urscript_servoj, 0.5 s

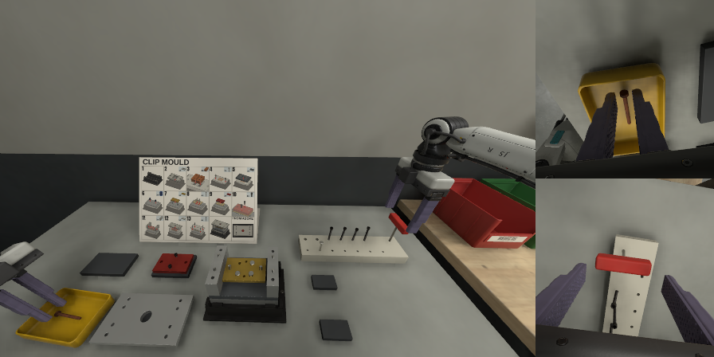R joints 99 48 -97 62 -84 93 -75, 564 -408 151, 0 1 -100, -100 3 0, 97. L joints 81 84 -96 76 -68 82 -110, 373 522 32, -5 -34 -94, 99 -14 0, 21. Torso joints 394. Base. Camera 160 -1 526, 86 -1 -51, -1 -100 0
servoj([1.7326, 0.8431, -1.6885, 1.0809, -1.4725, 1.6248, -1.3102]) # right
rq_move(61) # right
servoj([1.4170, 1.4684, -1.6717, 1.3259, -1.1854, 1.4322, -1.9246]) # left
rq_move(214) # left
set_torso([0.394])
set_base([0.000, 0.000, 0.0000])

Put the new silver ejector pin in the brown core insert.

servoj([1.7280, 0.7626, -1.6606, 1.3088, -1.4663, 1.6176, -1.0007]) # right
rq_move(217) # right
servoj([1.5555, 1.5166, -1.5195, 1.4989, -1.2826, 1.6466, -1.6925]) # left
rq_move(134) # left
set_base([0.000, 0.000, 0.0001])
